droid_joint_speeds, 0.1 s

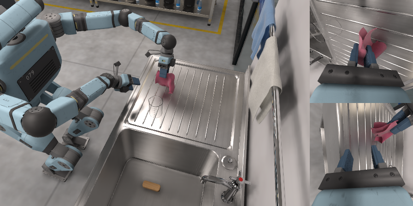R joints 103 13 -112 103 -141 35 14, 591 120 977, 54 62 -57, 66 11 75, 50. L joints 87 36 -80 74 105 -81 33, 729 213 1003, 0 -42 -91, 8 90 -42, 18. Torso joints 217. Camera 944 -663 1831, -19 62 -76, 96 29 0

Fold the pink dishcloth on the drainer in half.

[-0.10, -0.20, -0.01, -0.27, -0.09, -0.32, -0.26, 0.45, 0.00, 0.00, 0.00, 0.00, 0.00, 0.00, 0.00, 0.90, -0.002]
